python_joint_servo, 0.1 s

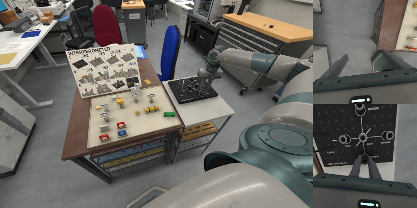R joints 63 82 -71 95 -94 82 -139, 492 -619 790, 0 0 -100, -47 -88 0, 24. L joints 84 55 -71 109 91 -105 53, 561 330 937, 0 0 -100, -1 -100 0, 128. Torso joints 614. Camera 123 -41 1338, 58 -34 -74, -50 -86 0
right.servo_j([1.100, 1.431, -1.243, 1.657, -1.647, 1.432, -2.427])
right.gripper.move(0.024)
left.servo_j([1.463, 0.964, -1.231, 1.911, 1.594, -1.826, 0.933])
left.gripper.move(0.128)
torso.move(0.614)

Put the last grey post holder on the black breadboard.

right.servo_j([1.093, 1.430, -1.246, 1.655, -1.650, 1.422, -2.427])
right.gripper.move(0.000)
